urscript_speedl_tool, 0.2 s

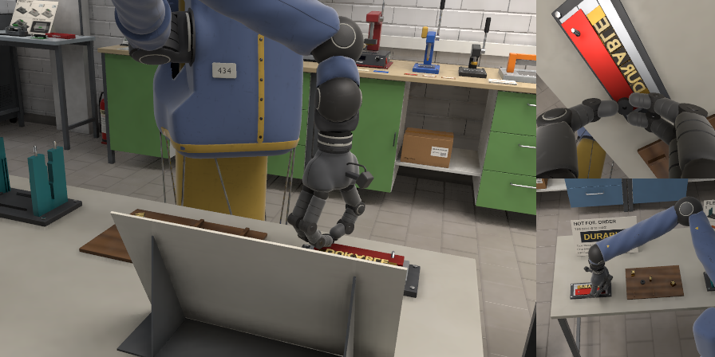R 128 438 873, 1 100 -1, -80 0 -59, 14, tips 0 -22 159, 15 14 159, -15 14 159. Base. Camera 1358, 2 35 94, 100 -4 0

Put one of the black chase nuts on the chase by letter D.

speedl(in_tool([-0.001, -0.001, -0.002, -0.01, -0.04, 1.89]), a=5)
rq_move(255)
set_thumb([0.000, 0.000, 0.000])
set_index([0.000, 0.000, 0.000])
set_middle([0.000, 0.000, 0.000])
set_base([0.000, 0.000, 0.00])
